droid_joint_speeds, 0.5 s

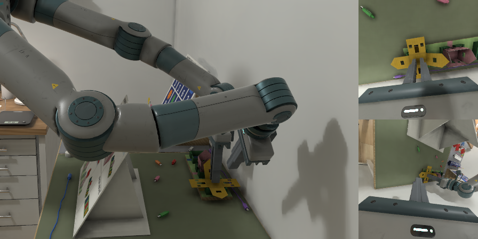R joints 52 38 -32 63 -90 98 -171, 690 -318 1021, -4 65 -76, -5 76 65, 0. L joints 74 -7 -108 36 -87 68 -137, 727 -35 854, 0 1 -100, 3 100 1, 12. Torso joints 851. Base. Camera 393 -1230 1412, 17 94 -29, 99 -16 5

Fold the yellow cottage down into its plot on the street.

[0.00, 0.00, 0.00, 0.00, 0.00, 0.00, 0.00, 1.00, -0.01, 0.01, 0.00, 0.01, 0.00, -0.02, 0.00, 0.88, 0.000, 0.000, 0.000, 0.000]
